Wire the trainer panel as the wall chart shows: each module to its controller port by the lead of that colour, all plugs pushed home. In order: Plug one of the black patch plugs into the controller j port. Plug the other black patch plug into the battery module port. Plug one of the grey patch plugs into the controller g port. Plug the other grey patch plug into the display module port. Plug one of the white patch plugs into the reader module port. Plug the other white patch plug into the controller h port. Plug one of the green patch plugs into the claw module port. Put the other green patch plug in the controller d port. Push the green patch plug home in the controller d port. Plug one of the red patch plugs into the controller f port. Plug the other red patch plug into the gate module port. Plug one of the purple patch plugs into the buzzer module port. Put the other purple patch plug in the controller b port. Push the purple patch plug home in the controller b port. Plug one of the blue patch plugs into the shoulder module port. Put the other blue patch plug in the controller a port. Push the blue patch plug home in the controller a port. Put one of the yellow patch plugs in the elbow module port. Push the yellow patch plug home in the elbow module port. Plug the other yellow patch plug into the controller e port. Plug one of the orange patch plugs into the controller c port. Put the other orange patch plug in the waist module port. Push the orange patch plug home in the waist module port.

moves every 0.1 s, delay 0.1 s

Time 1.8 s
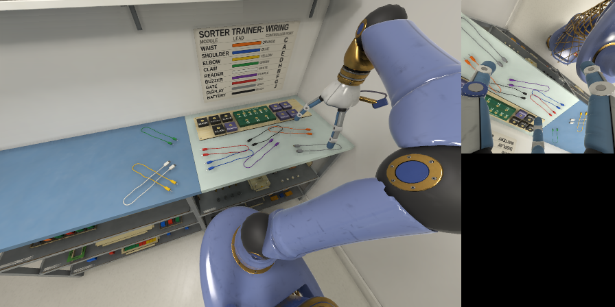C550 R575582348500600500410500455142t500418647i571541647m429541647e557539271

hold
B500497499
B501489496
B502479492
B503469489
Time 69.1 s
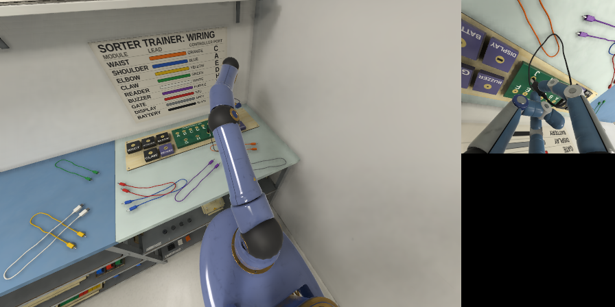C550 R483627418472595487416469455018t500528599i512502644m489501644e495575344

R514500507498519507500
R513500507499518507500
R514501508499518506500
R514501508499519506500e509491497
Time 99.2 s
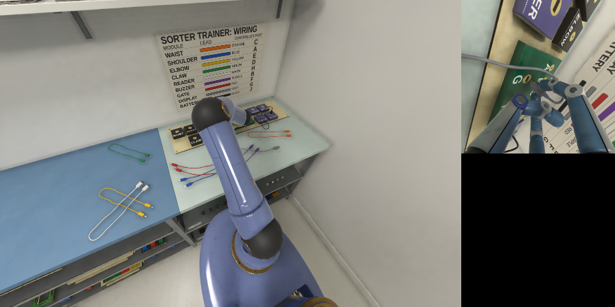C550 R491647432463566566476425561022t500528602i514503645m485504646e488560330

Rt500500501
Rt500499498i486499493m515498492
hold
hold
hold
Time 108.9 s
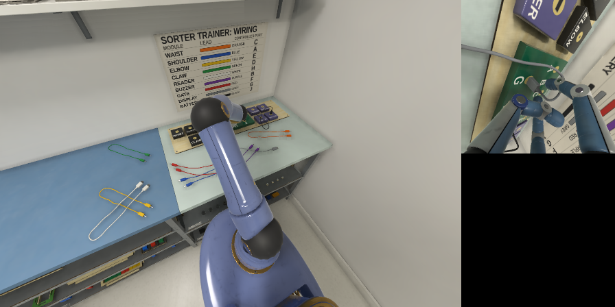C550 R490649433470573561473432568032t500529602i519511647m481511647e488560329

R500500500i487493493m513493493
Ri488493492m512493492
Ri488494491m512494491
Ri488495491
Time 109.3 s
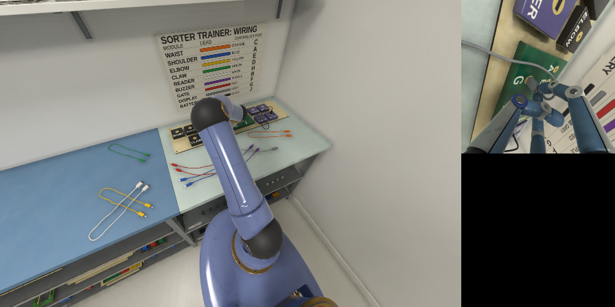C550 R490648433470573562473431568017t500528602i509504642m490505643e488560329

R500501499499500500500i488496492m512495492
Rm512496493
Rt500499498
Rt500499497
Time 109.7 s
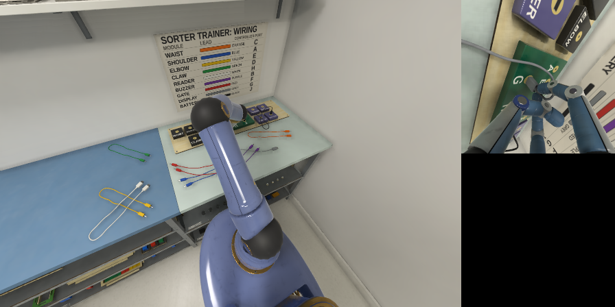C550 R490648433470573561473432568016t500528602i509503641m490504641e488560329

hold
R500502500
R500501502
R500502504
R500504504
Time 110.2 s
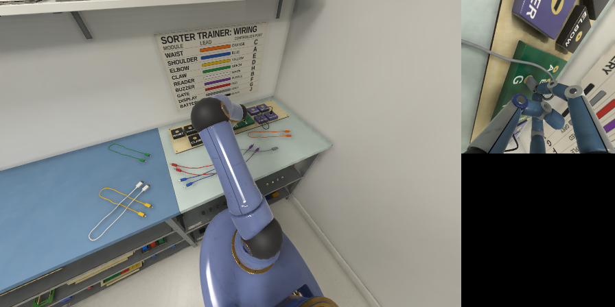C550 R490648434470573561473432568015t500528599i509502641m491503641e488560330

R500506501
Rt500501503
R500506501t500501502
R500506501t500500499
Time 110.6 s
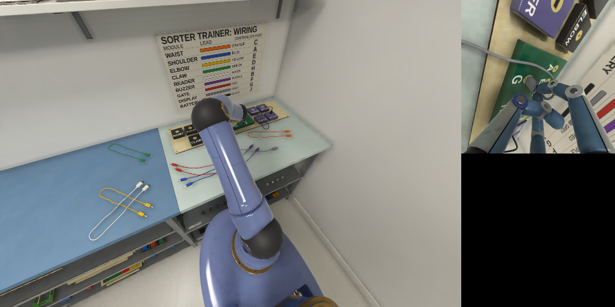C550 R490648434469573561474432568015t500528600i509503641m491504641e488561330

hold
hold
R500507500m510495494
R500508500
R500508500
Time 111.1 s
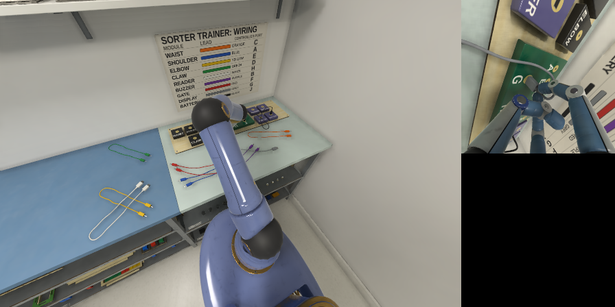C550 R490648434469573561474431568016t500528599i510504641m492505641e488561330

hold
hold
R500501502e496503500
R499495502
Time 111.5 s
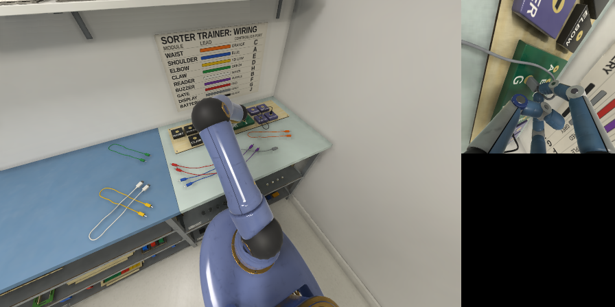C550 R490649434469572562474431568017t500528599i510505641m491506641e488561330

R499494502
Rm510497494
Ri489500495m510500495
hold
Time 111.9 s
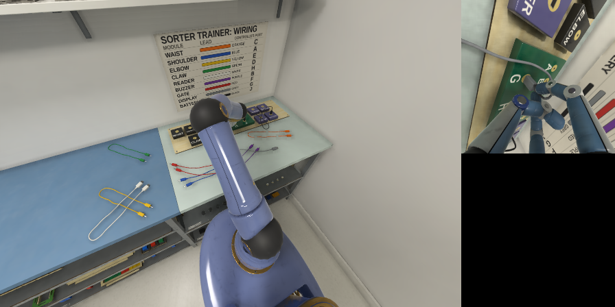C550 R490647434470573561473432568013t500528599i508500640m492500640e487561329

Rt500500501i508505502m492505502
Ri506503499m494503499
Ri506503499m494503499
Rt500500502i509506503m491506503
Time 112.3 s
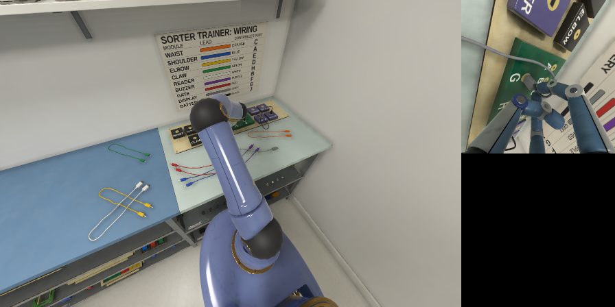C550 R490647434470573561473432568018t500528599i511502640m488503641e487560329

Ri505506505m495505504
Ri501504504m500504504
Rt500500498i499503503m502502502
Ri500502503m502501503
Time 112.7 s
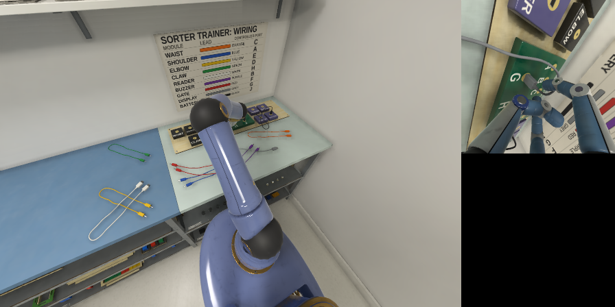C550 R490647434470573561473432568028t500528601i516507643m482508644e487560329

Rm500501502
Ri501502502
hold
Rt500500501
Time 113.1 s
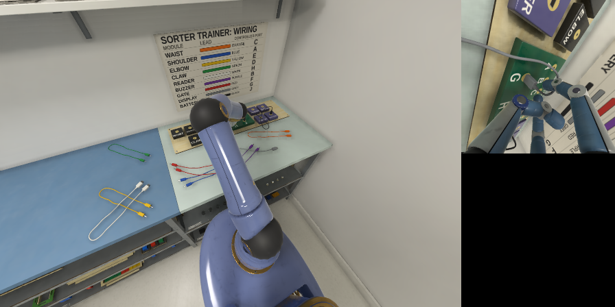C550 R490647434470573561473432568027t500528599i516508646m483510646e487560329

Ri501501501
R501498498t500500502
R504490492t500500502
R508480483
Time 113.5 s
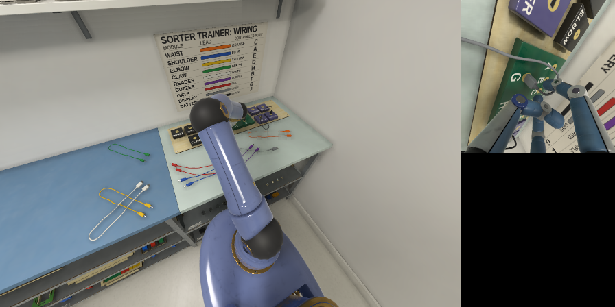C550 R491646433470573561473432568028t500528601i516509646m483510646e487560329

R512470474
R514466470
R512469476
R508477485t500500501
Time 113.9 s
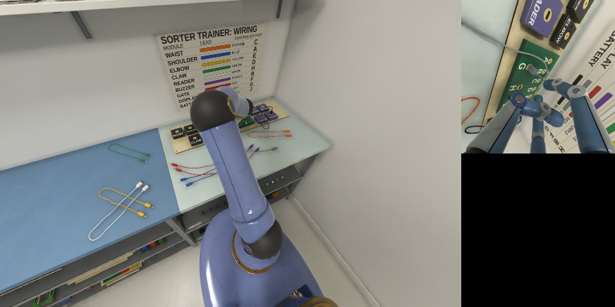C550 R496634423470573562474431568028t500528602i516509647m483510646e491550319

R503488493
R501496498
hold
hold
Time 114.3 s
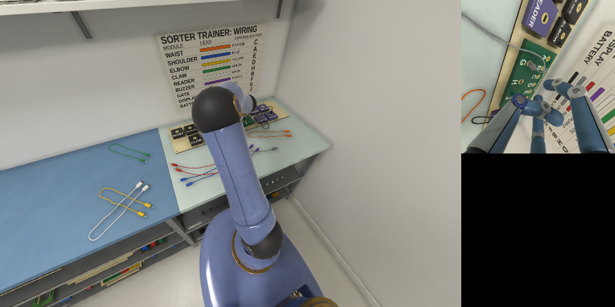C550 R497629420470573561473432568028t500528603i516509647m483510646e494546314

hold
R501500500501499498500
R503502502502498496500
R507504504504497492500
R511507505506496487500
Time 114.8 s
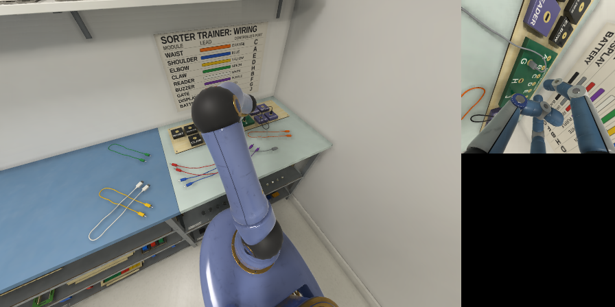C550 R498630421471573562471432567028t500528603i516509647m483510646e493546314

R515509505507494482500e500500501
R519511505508493477500e502500502
R524513505507492472500e502501503
R527514501505491468500e501502503
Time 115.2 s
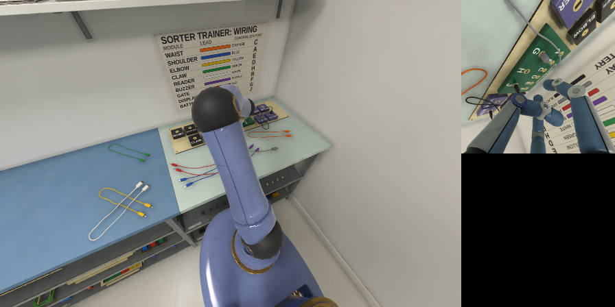C550 R504634423483572567449435557028t500528603i516509647m483510646e493546315

R530516497502490465500e501502503
R533517492498489462500e501502504
R536517487494489460500e501502504
R536517481490489459500e500502504
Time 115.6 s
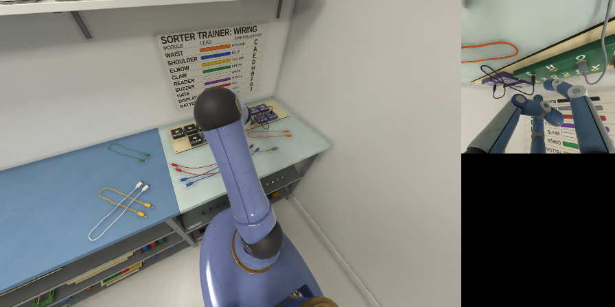C550 R517640423509572569416468544028t500528603i516509647m483510646e494547317

R535517475485489459500e501502504
R534516471481490461500e501502504
R532514467477491464500e502502504
R529510465475491467500e502502504
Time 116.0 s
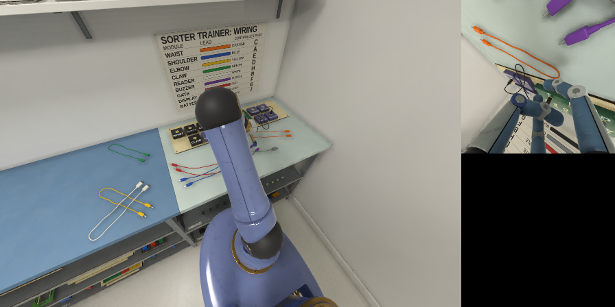C550 R532647413539570559408527529028t500528603i516509647m483510646e494548318

R525508465474492471500
R520506467474493475500
R516504470476494480500
R512502474480496485500
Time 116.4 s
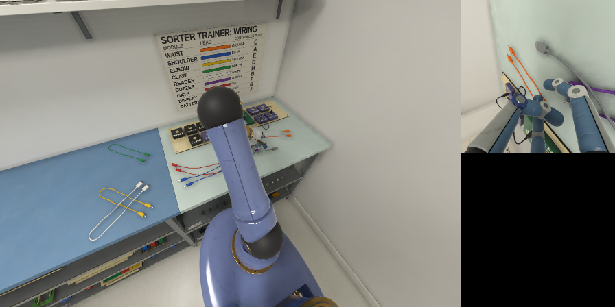C550 R544651398562566541427569499028t500528603i516509647m483510646e495548319

R509501480484497489500
R505501487489498492500
R503500493494500496500
hold
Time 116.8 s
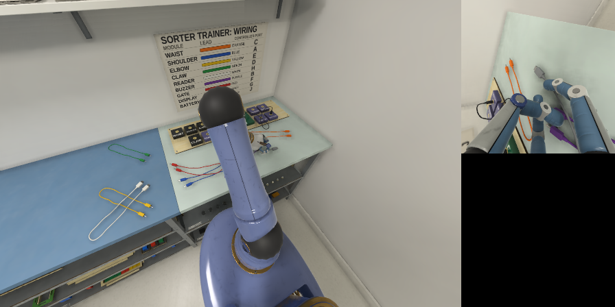C550 R548651389572563530441578478028t500528603i516509647m483510646e495549320

hold
R500500500500500500500
hold
R505502502
R514506508500501499500
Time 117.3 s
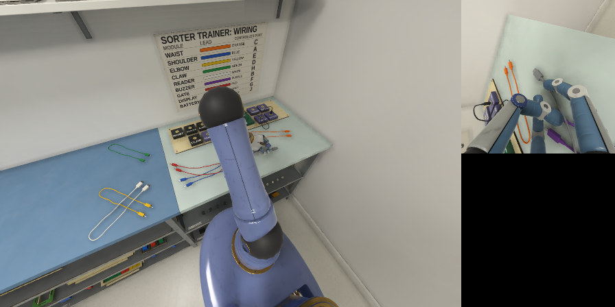C550 R548651389573563528442578477028t500528603i516509647m483510646e495549320

R522509511500503498500
R524510511501503498500
R520510508501502499500
R512511504
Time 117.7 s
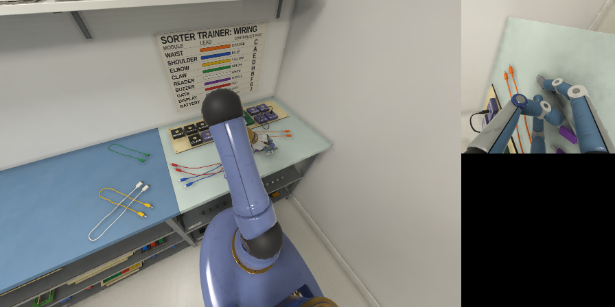C550 R556655392575561526443579479028t500528603i516509647m483510646e496553326

R505511502
R502509501
R501505500
R500502500
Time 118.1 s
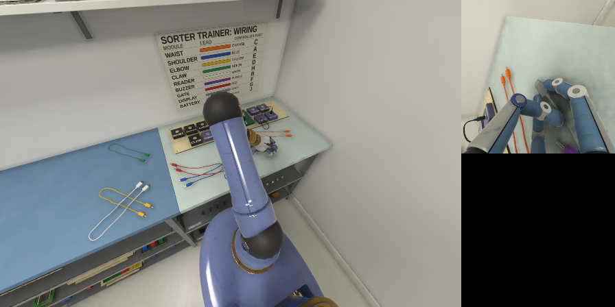C550 R559659394575561526443579480028t500528603i516509647m483510646e495557330

Ri501502500m500502501
Ri501504501m500503502
Ri501505501m500504503
Ri489496497m510497498
Ri487494495m514494493
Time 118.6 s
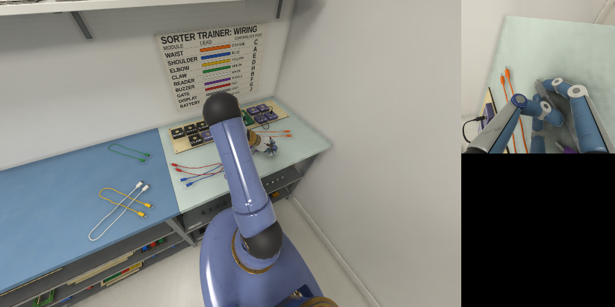C550 R559659394575561526443579480027t500528603i516509646m484508647e495557331

Ri488495495
Ri490497495m512497493
Ri489499495m511500495
Rm510501496
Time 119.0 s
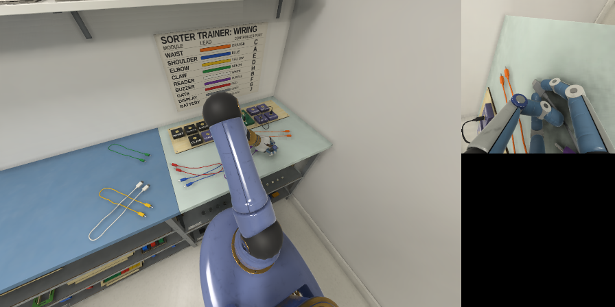C550 R559660394575561526443579480023t500528603i515505646m487504645e495557331

hold
hold
hold
hold
Rt500500497i492498500m507498500
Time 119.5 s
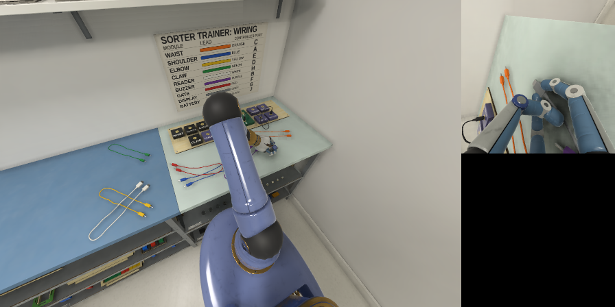C550 R559659394575561526443579480023t500528603i514505646m486505645e495557331

Rt500500498i486495493m514495493
Rm515494492
hold
Rt500500501i486498493m514498493
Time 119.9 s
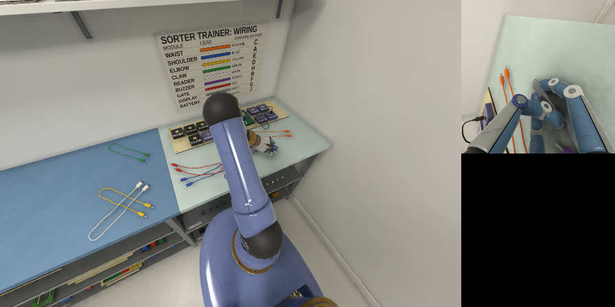C550 R559659394575561526443579480022t500528601i514503646m486503646e495557331

Rt500500502i486499494m514500494
hold
hold
hold
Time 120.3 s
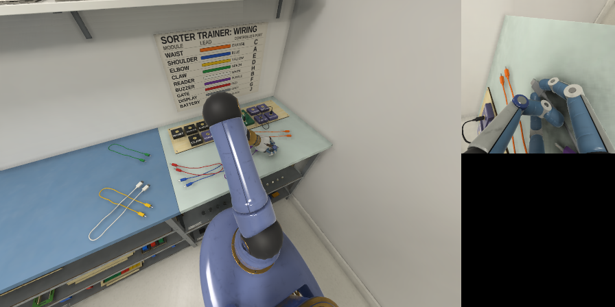C550 R559659394575561526443579480022t500528602i514502645m486502645e495557331

R500487502
R500473505500501501500
R499463511499503504500
R498461517498507507500
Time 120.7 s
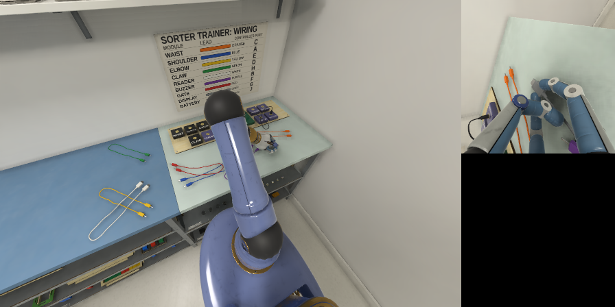C550 R559654395575561526442579480022t500528603i514502645m486502645e497554328

R497467518497510511500
R498476517496511513500
R499482516497512514500
R499486515498512515500
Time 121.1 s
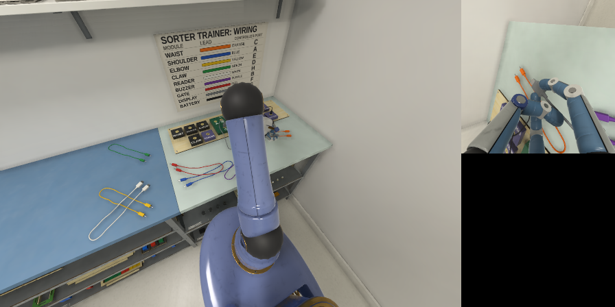C550 R558641401568572514429569485022t500528603i514502645m486502645e508549326

R499487515499512515500
R500487516499512515500
R499488516500513515500
R499489516501513515500
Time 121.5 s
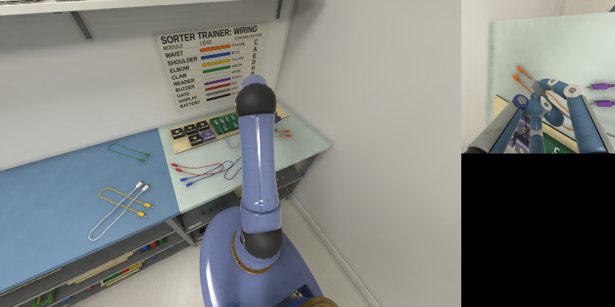C550 R557635407552585501415552497022t500528603i514502645m486502645e516552331

R499490517501512515500
R499491517502512515500
R500492518503512515500
R499493518503512514500
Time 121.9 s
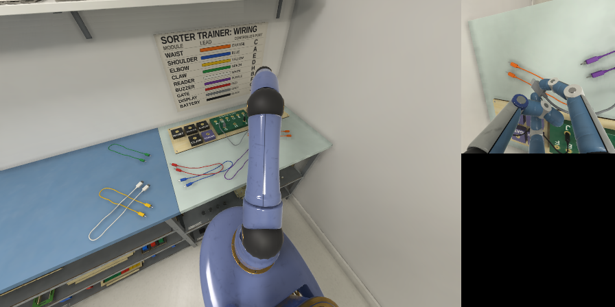C550 R555630414532595495407533514022t500528603i514502645m486503645e523559338

R499494518504513514500
R498496518505513514500
R499496518506512514500
R498497519506512514500
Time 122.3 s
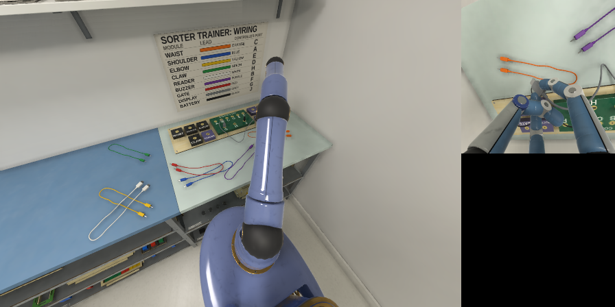C550 R554628422511599496406512533022t500528603i514502645m486503645e531568345

R498496519506512514500
R498496518507512513500
R498497518508513513500
R498498518509513513500
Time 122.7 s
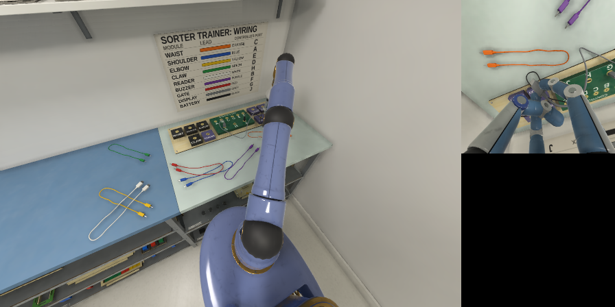C550 R552626430492600505413491549022t500528603i514502645m486503645e539579349

R497499519509512512500
R496500518509512511500
R496500518510513511500
R497499518511513511500
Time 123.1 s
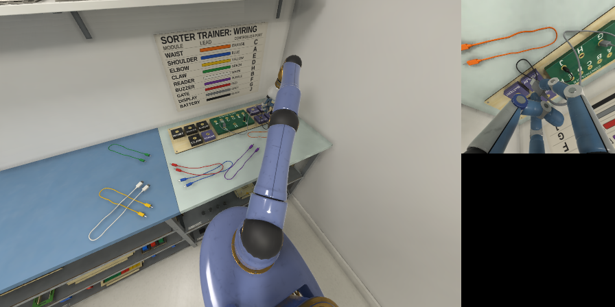C550 R551625438477595519427470561022t500528603i514502645m486503645e543581349

R497499518512512510500
R497501518512512510500
R496501517512512509500
R495502518513513508500
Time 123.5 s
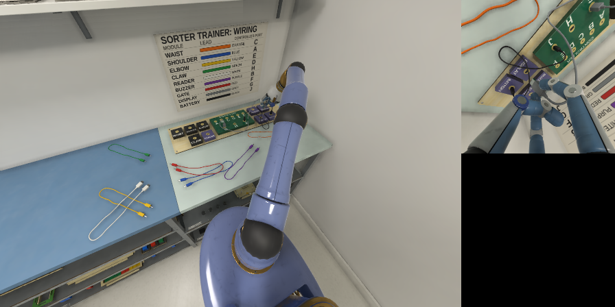C550 R549625446468587539444450566022t500528603i514502645m486503645e545573344

R495504520513513508500
R495508523513512507500
R494522527510509505500
R494536526506505502500
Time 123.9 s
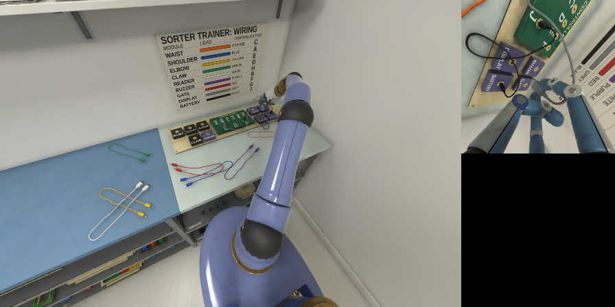C550 R547626456467574559463433564022t500528603i514502645m486503645e546569341

R499545512503502501500
R506544495
R511529485
R510514485
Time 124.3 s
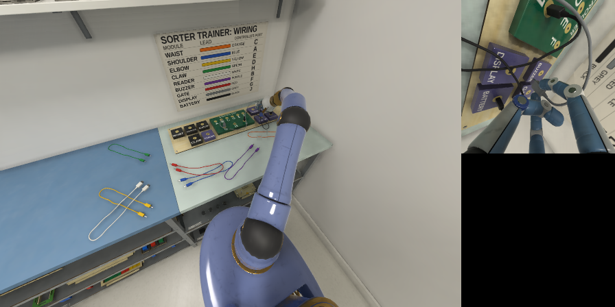C550 R547643461468570564468429562022t500528603i514502645m486503645e549577345

R506504490
hold
hold
hold
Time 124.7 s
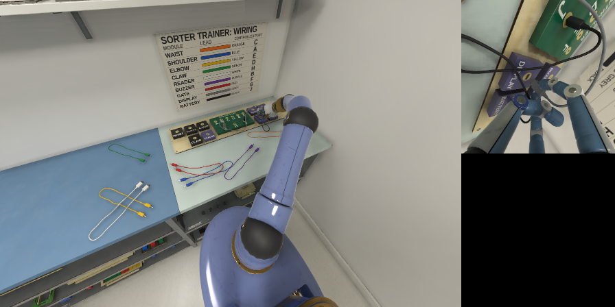C550 R550646457468570564468428562022t500528603i514502645m486503645e552575342

Rt500500499i489499498m511499498
Ri485497492m515496492
hold
Ri484497491
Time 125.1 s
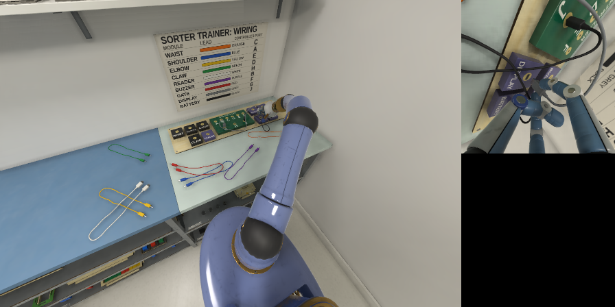C550 R550646457468570564468428562022t500528602i514502647m486503646e552575342

Rt500500498i485499493m515499493
Rt500499497
hold
hold
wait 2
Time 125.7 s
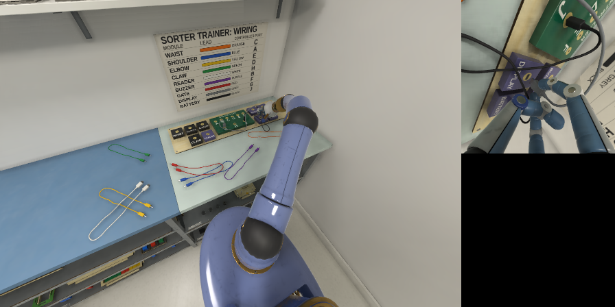C550 R550646457468570564468428562021t500527599i514501645m487501645e552575342

hold
R501500501498500500500
R501500502495499500500
R500501502494498500500
R500502502494498500500
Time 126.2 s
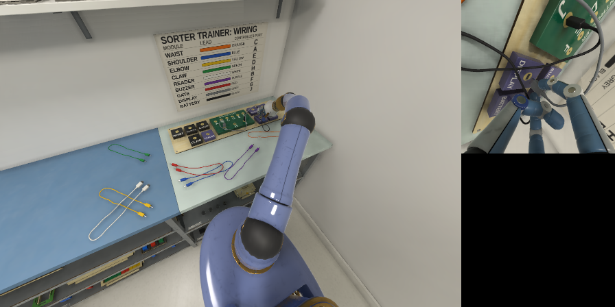C550 R550647457468573561467431565021t500527599i514501645m487501645e551576344

R501503501
R501504501
R501504500
R500504500
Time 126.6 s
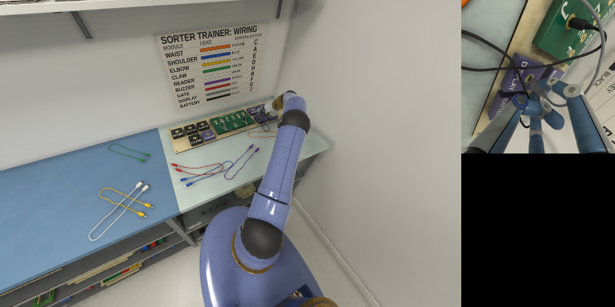C550 R550648458467575557466434567021t500527599i514501645m487501645e550580346

R499504500
R500503500
hold
hold
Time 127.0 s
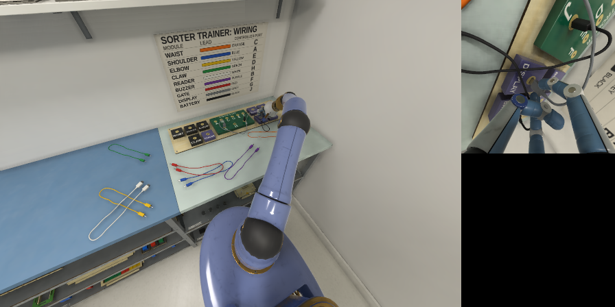C550 R550649458467575557466434567021t500527599i514501645m487501645e550580346

hold
hold
Ri487500497m512499497
Ri484498492m515497492
Ri484497492
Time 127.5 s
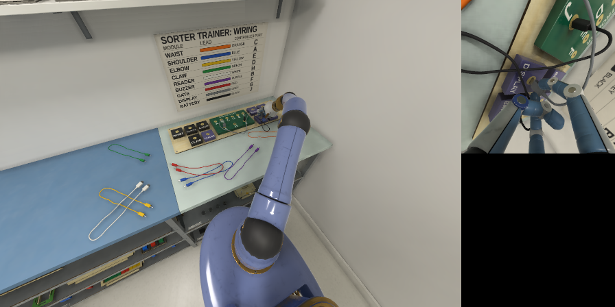C550 R550649458467575557466434567021t500527599i514502645m487502645e550580346

Rm516496491
Rt500501501m516498492
Rt500501502
hold
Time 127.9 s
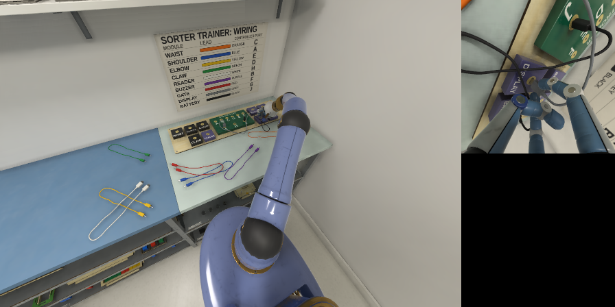C550 R550649458467575557466434567021t500528600i514501645m487501645e550581346

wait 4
R500502500
hold
R500502500
hold
hold
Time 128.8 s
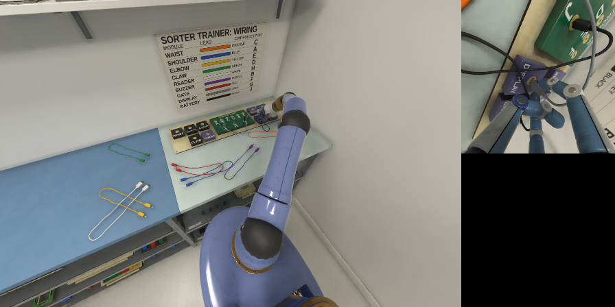C550 R550650458467575557466434567021t500528601i514501645m487501645e550581346

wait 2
R500504500
R500507499
R500508499
R500509499
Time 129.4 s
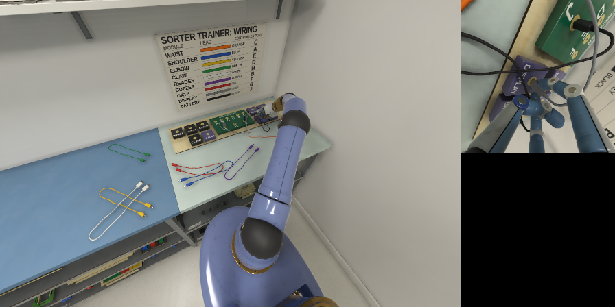C550 R550650458467575557466434567021t500528601i515502645m487502645e551581346

R500510499
R499510500
R499507501
hold
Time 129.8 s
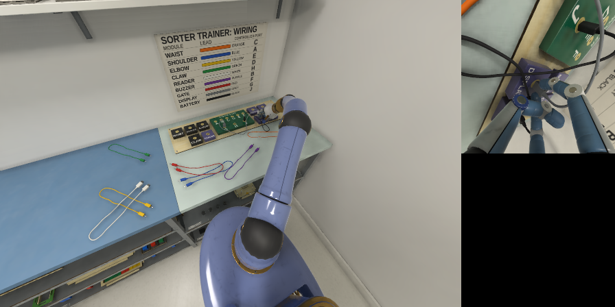C550 R550652457467575558467434567022t500528601i515503645m488503645e551581346

hold
hold
R499501501
R499497501
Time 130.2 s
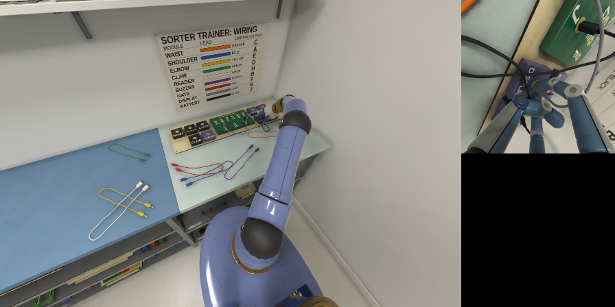C550 R550652457467575558467434567021t500528601i515503645m488503644e551581347

R499497502
R499497501
hold
hold
Ri504503500m497503499
